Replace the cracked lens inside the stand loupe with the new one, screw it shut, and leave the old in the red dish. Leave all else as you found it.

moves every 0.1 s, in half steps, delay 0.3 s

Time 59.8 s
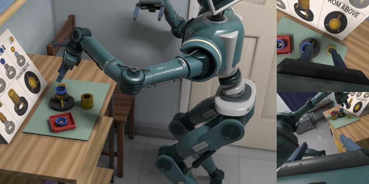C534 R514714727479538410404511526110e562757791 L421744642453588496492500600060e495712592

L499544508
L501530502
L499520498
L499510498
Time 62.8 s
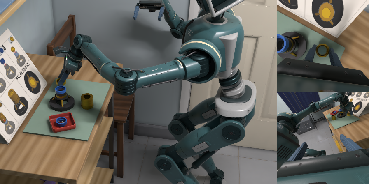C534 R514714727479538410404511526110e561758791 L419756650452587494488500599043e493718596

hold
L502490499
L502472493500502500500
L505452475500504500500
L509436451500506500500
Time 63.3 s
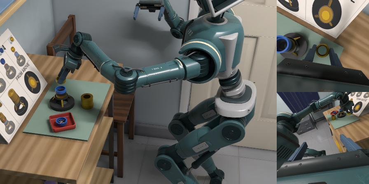C534 R514714727479538410404511526110e561758791 L419755650452587494488500599043e493717596

L513440425500506500500
L515456405500506500500
L515476408499506498500
L513490425499506498500
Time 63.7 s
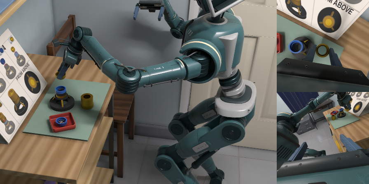C534 R514714727479538410404511526110e561758791 L421743640451587496492500600043e497713589

L509504451
L504516476
L499520493
L499520498
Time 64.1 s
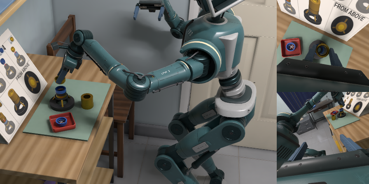C534 R514714727479538410404511526110e561758791 L424740624452587498496500600043e505713578

L500516500
hold
hold
hold
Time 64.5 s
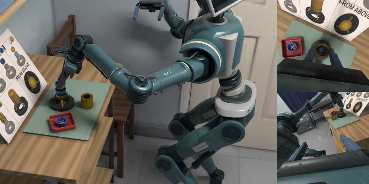C534 R514714727479538410404511526110e561758791 L424744623452587497496501600043e505715577

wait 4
L498502501
L498504501
L500504500
hold
hold
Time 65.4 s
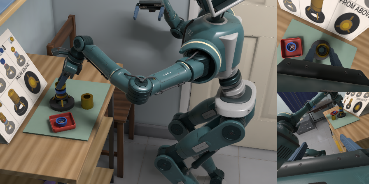C534 R514714727479538410404511526110e561758791 L424745623452587498496500600043e505715577

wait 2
L500504500
L500508500
L500510500
L500508500
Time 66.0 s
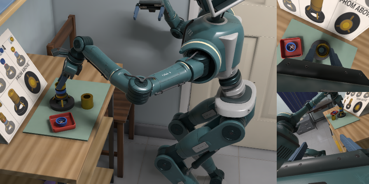C534 R514714727479538410404511526110e561758791 L424745623452587497496500600043e505715577

hold
hold
hold
L500502500
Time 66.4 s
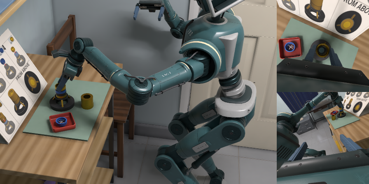C534 R514714727479538410404511526110e561758791 L424747623452587497496501600043e506716577

L500504500500500500515
L500504500
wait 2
L500498500
L500486500
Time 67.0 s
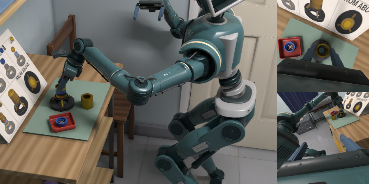C534 R514714727479538410404511526110e561758791 L424747623452587497496501600058e506716577

L503472500502498499514
L511472501506492492500
L523480499510480484500
L554494497515466474500e505488496
